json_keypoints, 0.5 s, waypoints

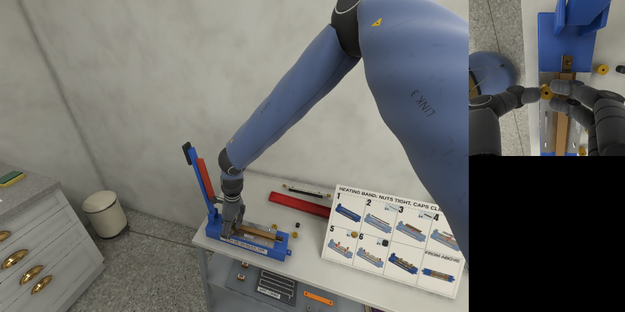R 652 104 84, 0 0 -100, 97 -24 0, 12, tips 0 -20 159, 15 14 161, -15 15 160. Camera 145 12 766, 83 14 -54, 16 -99 0
{"arm": {"points": [651.7, 103.9, 204.3, 636.4, 108.0, 84.3, 667.4, 100.5, 84.3], "thumb": [0.0, -20.3, 159.0], "index": [15.2, 13.8, 161.2], "middle": [-15.2, 14.5, 160.4]}}

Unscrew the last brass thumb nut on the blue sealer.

{"arm": {"points": [652.1, 104.1, 204.8, 636.4, 114.0, 84.7, 669.0, 93.7, 84.9], "thumb": [0.0, -24.6, 159.1], "index": [15.2, 17.5, 161.2], "middle": [-15.2, 18.6, 160.5]}}
